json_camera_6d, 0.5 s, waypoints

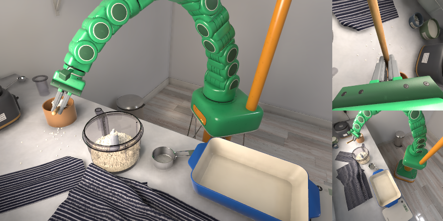R -364 -5 752, -44 89 12, -85 -37 -38, 11. Camera 555, 5 -83 -56
{"arm": {"position": [-0.364, -0.005, 0.752], "rotation": [0.290, 0.268, -0.919, -0.849, -0.372, -0.376], "gripper": 0.011}}

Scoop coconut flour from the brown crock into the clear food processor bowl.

{"arm": {"position": [-0.355, 0.019, 0.740], "rotation": [0.290, 0.577, -0.764, -0.770, -0.334, -0.544], "gripper": 0.000}}
